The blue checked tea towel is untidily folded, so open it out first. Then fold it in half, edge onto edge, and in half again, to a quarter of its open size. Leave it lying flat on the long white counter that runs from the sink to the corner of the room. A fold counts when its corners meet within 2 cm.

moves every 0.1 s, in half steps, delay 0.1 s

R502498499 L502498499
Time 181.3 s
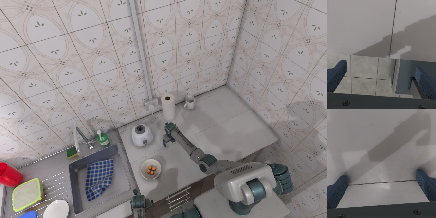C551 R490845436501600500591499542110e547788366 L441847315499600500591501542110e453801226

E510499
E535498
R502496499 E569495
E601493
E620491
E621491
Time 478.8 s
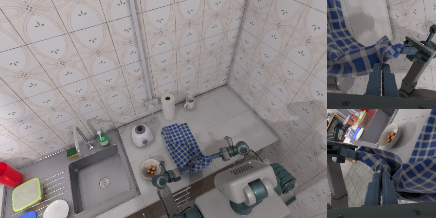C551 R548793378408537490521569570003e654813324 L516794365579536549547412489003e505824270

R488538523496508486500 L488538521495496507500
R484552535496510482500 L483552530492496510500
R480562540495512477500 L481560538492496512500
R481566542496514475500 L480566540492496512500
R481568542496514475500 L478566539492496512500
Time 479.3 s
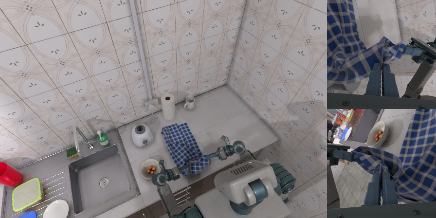C551 R545804385413549496534567566003e642818323 L513805372575544549552415495003e506823273

R484568541496514475500 L477566536492494512500
R484568539498514476500 L477564536493494514500
R484566541500514477500 L479564537493494514500
R484566541500512477500 L480564540493494514500
R482566540502512477500 L480566540494496513500
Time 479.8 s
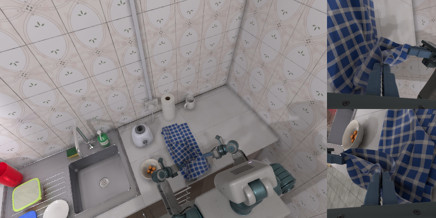C551 R542816393420560502548562562003e627822321 L509817378570552549559419500003e507823277

R484566541502512477500 L481566542494496513500
R484566541502512477500 L481566542494496513500
R484564541502510477500 L482564540494494513500
R484562541503510480500 L481562538494494513500
R486554535502508482500 L483552532494496511500
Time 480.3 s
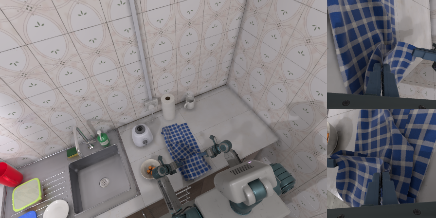C551 R538829401430571507561554558003e614824321 L505830387564559549565424506003e507823282

R488544528503508484500 L485542526495496509500
R492526518501506490500 L490526516
hold
L499502502
L500498500499500502500
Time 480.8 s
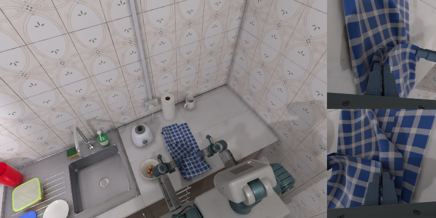C551 R537835405435576511566549557003e608824321 L503835390561563548568427509003e506822284

hold
R501498498
L501498498
hold
R501498498
R502498501
hold
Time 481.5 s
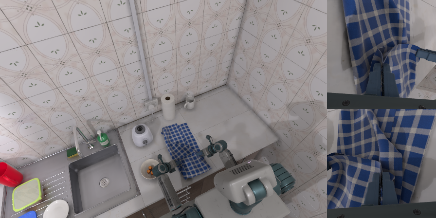C551 R537835405435576511566549556003e608824321 L503835390561563548568427509003e507822285

R500498500
hold
hold
L501498498500500500532
hold
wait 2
